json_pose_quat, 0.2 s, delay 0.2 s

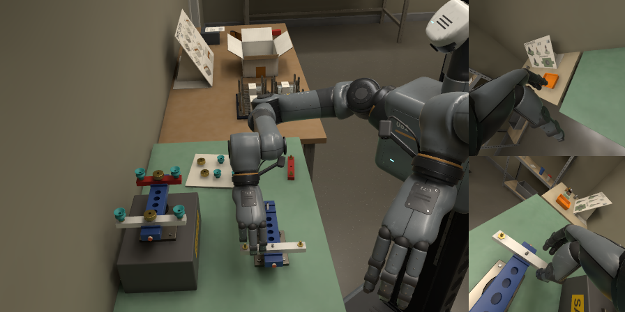R 552 -132 122, 0 1 -100, 56 83 0, 43, tips 17 17 124, 26 76 125, 6 76 125, -13 40 67. L 573 218 376, 0 0 -100, -95 -31 0, 96, tips 17 13 122, 29 -106 123, 6 -107 125, -18 -107 121. Base. Camera 994 432 875, -46 -67 -58, -80 59 -4
{"right": {"position": [0.552, -0.132, 0.122], "rotation": [0.003, -0.290, -0.957, -0.002], "gripper": 0.043, "thumb": [0.017, 0.017, 0.124], "index": [0.026, 0.076, 0.125], "middle": [0.006, 0.076, 0.125], "ring": [-0.013, 0.040, 0.067]}, "left": {"position": [0.573, 0.218, 0.376], "rotation": [0.002, -0.809, 0.587, 0.001], "gripper": 0.096, "thumb": [0.017, 0.013, 0.122], "index": [0.029, -0.106, 0.123], "middle": [0.006, -0.107, 0.125], "ring": [-0.018, -0.107, 0.121]}, "base": [0.000, 0.000, 0.000]}

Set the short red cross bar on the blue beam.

{"right": {"position": [0.552, -0.132, 0.127], "thumb": [0.017, 0.016, 0.124]}, "left": {"position": [0.573, 0.217, 0.381]}}
